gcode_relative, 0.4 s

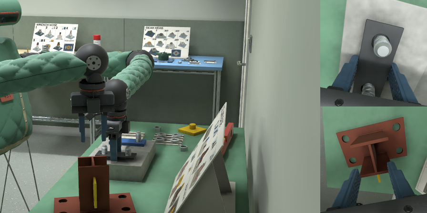R 745 -502 209, 0 0 -100, 88 48 0, 44. L 709 -255 70, 0 0 -100, -14 99 0, 47. Camera 1267 -1611 602, -28 93 -24, 96 29 2

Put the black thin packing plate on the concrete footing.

T2 G91 G1 X-0.6 Y0.4 Z-0.5 A0.0 B0.0 C0.0 S63.9
